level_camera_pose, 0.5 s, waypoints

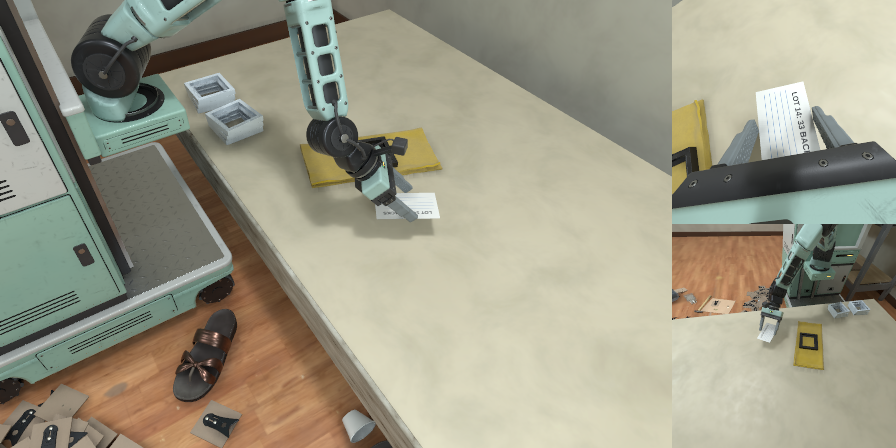R 144 703 749, 68 73 1, 2 0 -100, 76. Camera 781, 0 72 70, 100 0 0
R536676437568573501502500400076

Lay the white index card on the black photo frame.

R524676485567573515522500402074
